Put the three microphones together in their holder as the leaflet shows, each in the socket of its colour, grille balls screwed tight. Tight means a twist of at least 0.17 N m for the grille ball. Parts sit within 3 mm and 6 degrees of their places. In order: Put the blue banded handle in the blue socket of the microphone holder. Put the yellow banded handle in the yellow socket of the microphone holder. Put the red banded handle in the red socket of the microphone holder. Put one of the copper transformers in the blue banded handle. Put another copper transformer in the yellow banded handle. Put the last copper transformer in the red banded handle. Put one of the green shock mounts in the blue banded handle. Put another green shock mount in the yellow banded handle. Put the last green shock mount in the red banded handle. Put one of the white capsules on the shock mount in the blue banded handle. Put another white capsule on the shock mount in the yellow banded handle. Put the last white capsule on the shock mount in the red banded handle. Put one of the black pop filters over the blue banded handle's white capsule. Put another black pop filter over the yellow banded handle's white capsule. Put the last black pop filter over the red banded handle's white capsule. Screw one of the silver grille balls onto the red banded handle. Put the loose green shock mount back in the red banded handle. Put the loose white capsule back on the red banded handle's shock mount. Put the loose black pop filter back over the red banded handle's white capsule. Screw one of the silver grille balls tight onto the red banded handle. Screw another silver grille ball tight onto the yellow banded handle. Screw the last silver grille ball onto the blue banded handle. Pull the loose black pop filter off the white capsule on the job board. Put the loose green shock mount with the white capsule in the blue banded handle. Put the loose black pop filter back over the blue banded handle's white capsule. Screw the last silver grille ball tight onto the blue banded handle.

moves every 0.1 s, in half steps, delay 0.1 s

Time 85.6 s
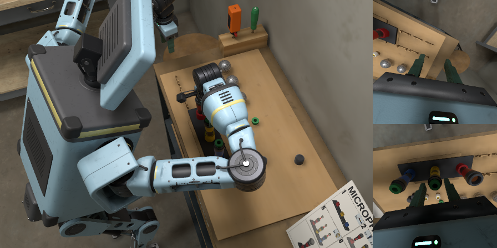C556 R498785448500600500462500593045e521740376 L463771522500600501454500589050e399717565

R543500516
R566532527
R577546532
R579548532e502522518
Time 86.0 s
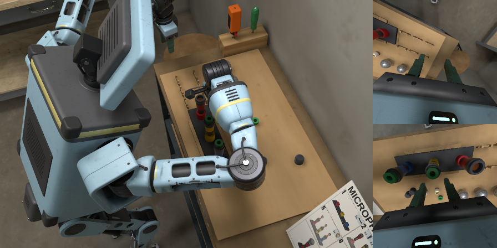C556 R509786453500600500462500593045e521743379 L463771522500600501454500589050e399717565

R579548530e500516518
R577546530
R579546532
R577550532
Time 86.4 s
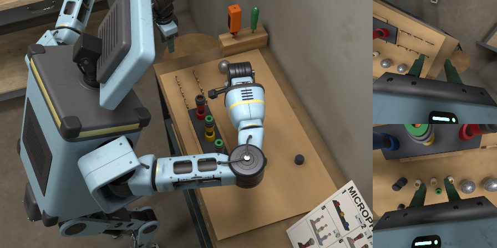C556 R526796459499600500463500593045e521747384 L463771522500600501454499589050e399717565

R568542527
R550536519
R529526511
R514516505 L500500500
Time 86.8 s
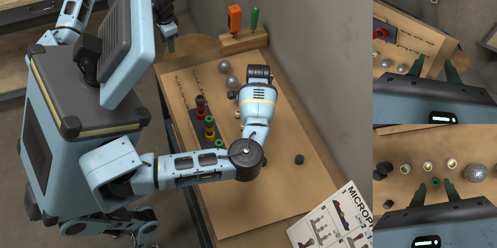C556 R539805464499600500463500593045e521751390 L463771522500600501454499589050e399717565

R504508502
hold
R500502500
hold
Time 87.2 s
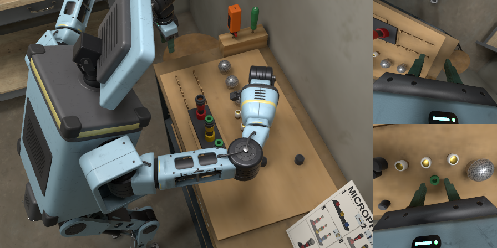C556 R540807465500600500463500593045e521752391 L463771522500600501454500589050e399717565

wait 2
R500512500
R500524498
R500530498
R502526500
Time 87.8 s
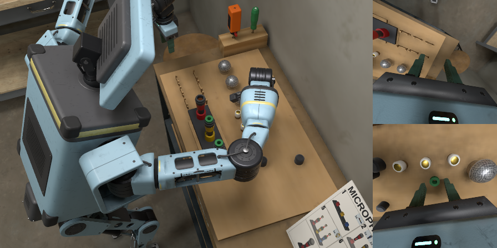C556 R540810464500600500463500593045e520754391 L463771522500600501454500589050e399717565

R500516500
hold
R500500500
R500500500500500500460
